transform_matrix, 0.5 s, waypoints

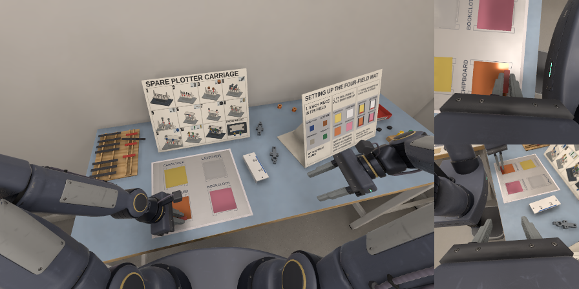R 295 -306 170, -1 73 -68, 100 0 -1, 65. L 274 107 21, 13 -41 -90, -98 -17 -6, 12. Base. Head -3 50. Camera 49 -5 664, 64 -3 -77, -5 -100 0
right matrix: 0.007 1.000 -0.006 0.295 0.680 0.000 0.733 -0.306 0.733 -0.009 -0.680 0.170; gripper: 0.065
left matrix: 0.127 -0.984 0.128 0.274 -0.898 -0.169 -0.406 0.107 0.421 -0.064 -0.905 0.021; gripper: 0.012
base: 0.000 0.000 0.000
head: -0.054 0.871

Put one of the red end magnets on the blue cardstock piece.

right matrix: 0.003 1.000 -0.005 0.294 0.685 0.002 0.728 -0.306 0.728 -0.006 -0.685 0.170
left matrix: 0.130 -0.984 0.122 0.274 -0.899 -0.169 -0.405 0.108 0.419 -0.057 -0.906 0.019; gripper: 0.020
